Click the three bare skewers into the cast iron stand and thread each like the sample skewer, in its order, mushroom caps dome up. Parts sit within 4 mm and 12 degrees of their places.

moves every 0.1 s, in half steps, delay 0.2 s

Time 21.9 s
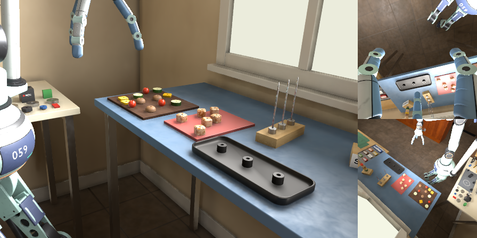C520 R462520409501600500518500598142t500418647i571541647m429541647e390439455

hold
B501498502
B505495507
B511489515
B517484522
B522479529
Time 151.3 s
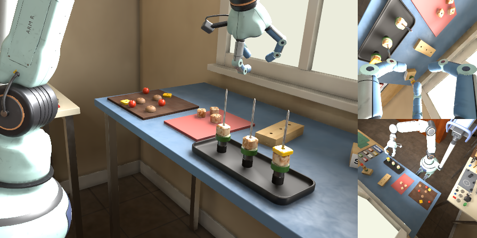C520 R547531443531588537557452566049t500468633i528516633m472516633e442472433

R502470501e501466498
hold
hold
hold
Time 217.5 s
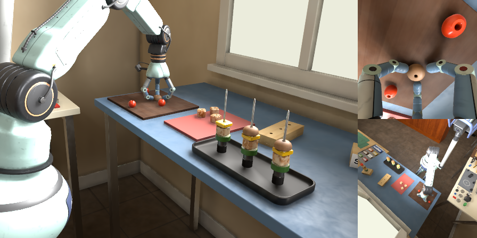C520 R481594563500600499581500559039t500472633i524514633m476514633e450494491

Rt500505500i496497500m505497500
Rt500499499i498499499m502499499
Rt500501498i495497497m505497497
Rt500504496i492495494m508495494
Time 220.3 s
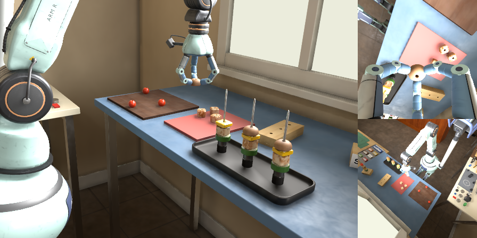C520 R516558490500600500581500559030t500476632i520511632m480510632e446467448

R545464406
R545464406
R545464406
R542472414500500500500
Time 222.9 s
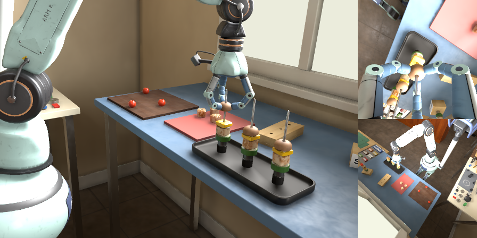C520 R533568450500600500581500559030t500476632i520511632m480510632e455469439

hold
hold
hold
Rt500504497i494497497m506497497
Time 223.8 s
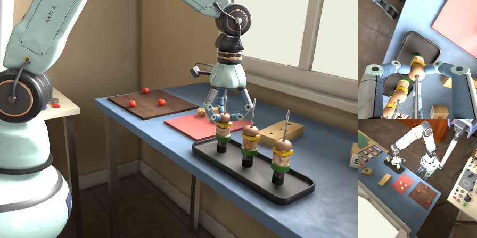C520 R533572450500600500581500559031t500476632i520511632m480510632e456470439

hold
Rt500497501m496503501
Ri502501501
hold
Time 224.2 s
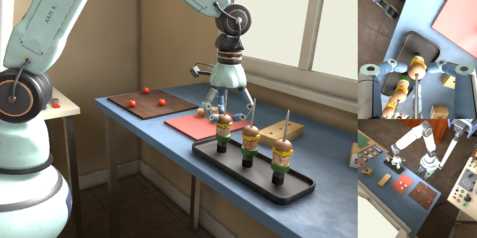C520 R533572450500600500581500559047t500468633i527516633m473515633e456470439

hold
R492484494
R482468487
R468464478
R462470473
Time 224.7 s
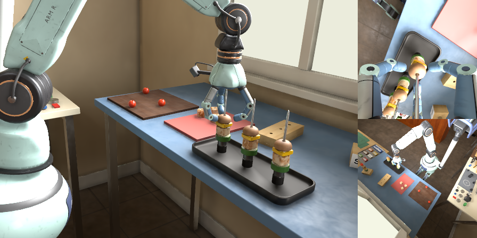C520 R532569449501600500581499559049t500467633i528516634m472516633e453468439

R467478475
R479486483
R488494492
hold
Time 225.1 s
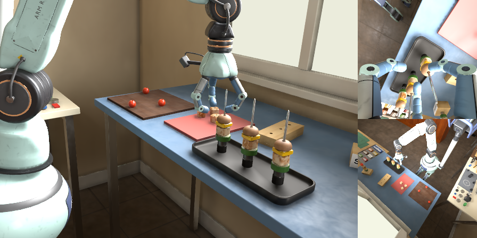C520 R525564444501600500581499559049t500467633i528516634m472516633e446465437

R500500500
hold
R505500504t500506499i495497499m505497499
R518504522502506496500t500512499i490494499m510494499
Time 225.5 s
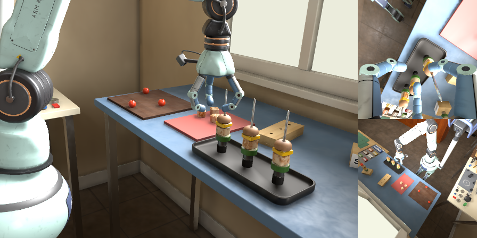C520 R524563443501600500581500559049t500467633i528516634m472516633e445464437

R535508543502514492500
R539512566503518488500t500508500i490494500m510495500
R539514585505522485500t500505498i493496496m506497497
R523516595505524485500t500511493i486492489m515492489
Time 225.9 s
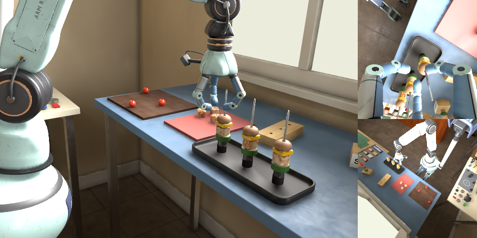C520 R529564450504600501585496553029t500478632i520511633m480511632e448466439

R509516600505524485500t500518488i479488481m522488481
R496516600506522483500t500499503i501501504m500500504
R488518599506522483500t500497504i501501505m500501504
R479518599507522486500t500493506i507505508m493505507
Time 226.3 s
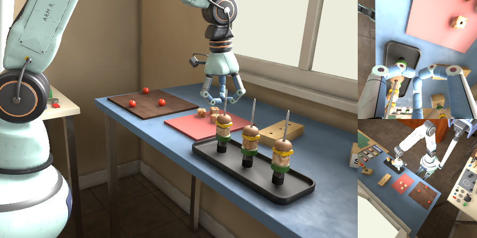C520 R533567471515599502592485537000t500491626i507503624m493503624e450468444

R473518598507522486500
R464516593507522486500t500498502
R455516589507522486500
R449516587507522486500
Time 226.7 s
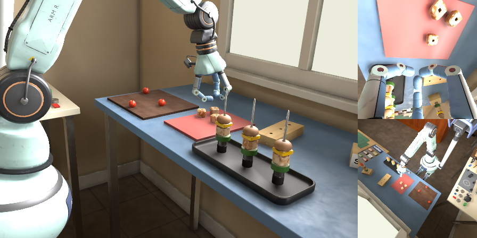C520 R530571490525597502594475522013t500484632i512507632m488507631e449468448

R448516584504522487500
R460514569504516491500
R476512555503508495500
R490508535
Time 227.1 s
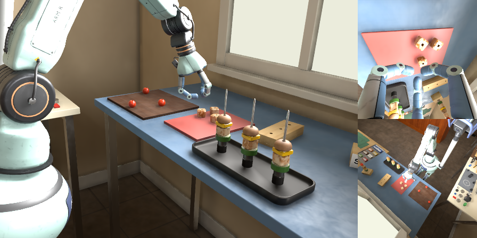C520 R518575511537593500593463504016t500484633i514508633m486508632e446470457

R496506522502502501500
R499502511
hold
hold
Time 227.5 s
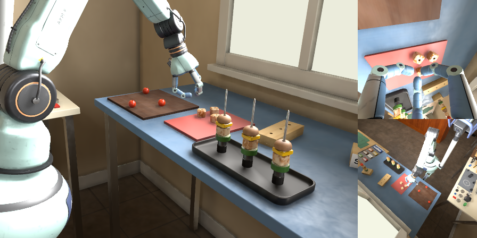C520 R516576518538593500593462501016t500484633i514508633m486508632e447471460

hold
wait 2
Ri491495502m508495502
Ri506503506m495503506
Ri508504507m493504507
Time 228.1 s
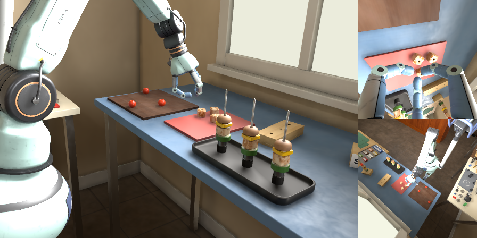C520 R516576518538593500593462501016t500484633i514508633m486508632e447471460

Ri512507507m489506507
Ri509505506m491505506
Ri507504505m493504505
Ri506504505m494504505
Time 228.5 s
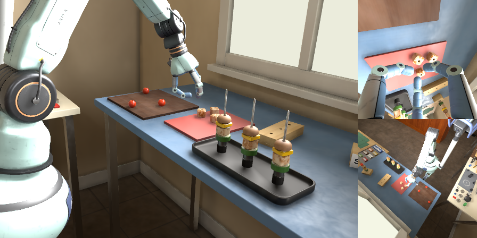C520 R516576518538593500593462501028t500484633i522512642m479512642e447471460

Rm495503504
hold
hold
hold
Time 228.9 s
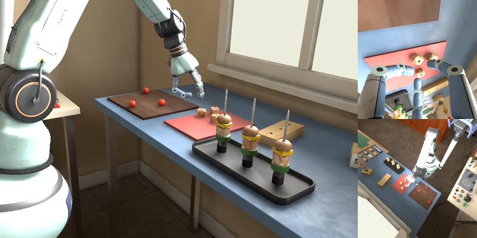C520 R516576518538593500593462501038t500484633i528516647m472516647e447471460

hold
R504520500
R511540501501502498500
R513548502499504497500
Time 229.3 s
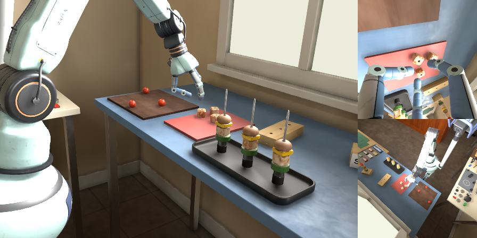C520 R516578518538593501593462501038t500484633i528516647m472517647e448472461

R510546503
R506538501500502500500
R504530500
R503522499
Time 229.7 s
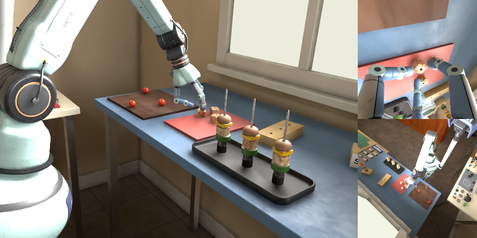C520 R518588518539592499592461499038t500484633i528516647m472517647e452476465

R503516499
R502508501
hold
hold
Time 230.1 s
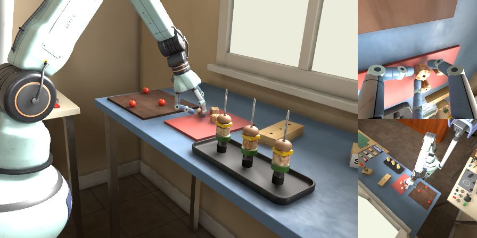C520 R519591518539592499592461499038t500484633i528516647m472517647e454477467

hold
hold
Ri497498501m503498501
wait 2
Ri496497500m504497500
Ri495497499m505497499
Ri495497499m505497499
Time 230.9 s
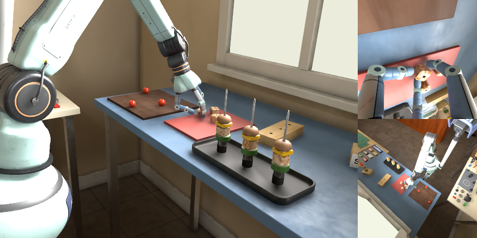C520 R519591518539592499592461499034t500484633i526515648m474515648e454477467

Ri495497499m505497499
Ri495498499m505497499
Ri494498499m505498499
Ri493498498m507498498
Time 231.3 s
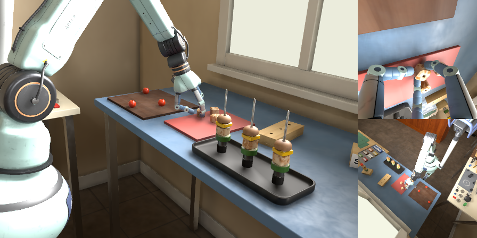C520 R519591518539592499592461499027t500484633i521512647m478512648e454477467

Rm507499498
Ri493499498m508500498
R501496498
R503472495500496500500
R504444487500490500500
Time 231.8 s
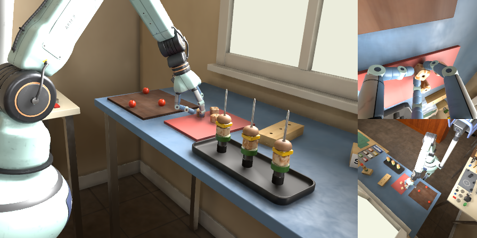C520 R519591518539592499592461499026t500484633i521511648m479511648e454477467

R512430461500488500500
R522428437500486500500
R529428423500484500500
R529430421500484500500
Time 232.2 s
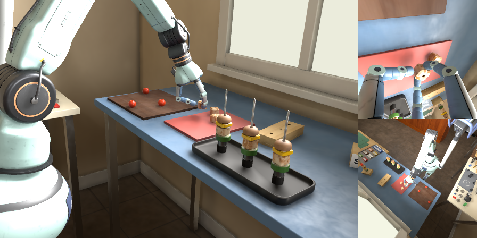C520 R521579513539592502592461505026t500484633i521511648m479512648e448470456

R528432420499486502500
R528432420499486502500
R529432421498486499500
R529432421498486499500
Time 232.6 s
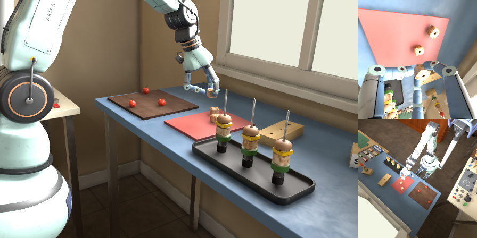C520 R527564495538592507591461516026t500484633i521511648m479512648e441464444

R528434418497484501500
R529438416499484502500
R533446414500484500500
R534456407498484499500
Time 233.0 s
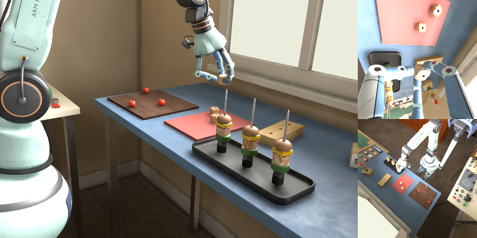C520 R534549477537592511588462527026t500484633i521511648m480512648e435461438

R534468403498486499500
R537478400498486499500
R538488398498484499500
R536496398498484499500
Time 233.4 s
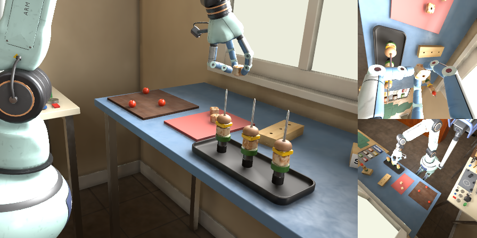C520 R541540457535592516585461537026t500484633i521511648m480512648e436462436

R536500398500486500500
R536500398500486500500
R536500398498486499500
R537502400498486499500
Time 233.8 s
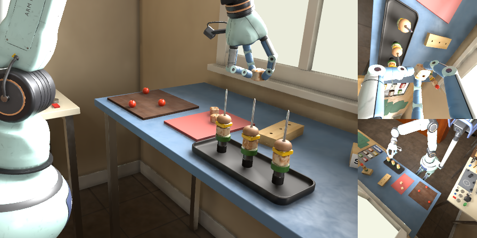C520 R548539437533592520580461545026t500484633i521511648m480512648e443463434

R532506416498490499500
R523510434498494499500
R514508458
R509506478500500500500
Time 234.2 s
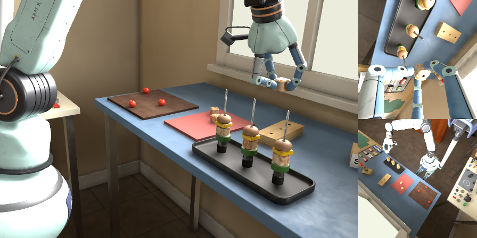C520 R556539416531592523575461553026t500484633i521511648m480512648e454468427

R503504488
R502502496
hold
hold
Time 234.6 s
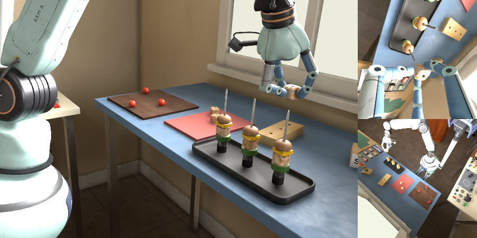C520 R558541409531592523575461554026t500484633i521511648m480512648e458470424

hold
R500516500
R500530500
R500530500
